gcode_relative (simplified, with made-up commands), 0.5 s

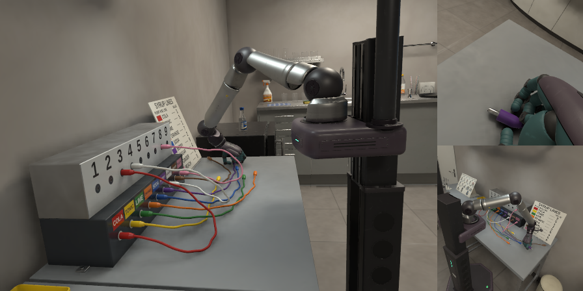R 359 -444 -2, 0 -28 -96, -100 -3 1, 14, tips 17 26 107, 17 68 108, 6 44 74, -10 40 66, -21 39 60. Base. Camera 319 1025 416, 7 -97 -21, -100 -6 -7

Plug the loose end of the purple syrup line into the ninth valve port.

G91 G1 X0.3 Y-0.6 Z0.0 A0.0 B0.0 C0.0 S6.9
M100 (thumb) 0.0 5.2 0.5
M100 (index) 0.3 -5.9 0.1
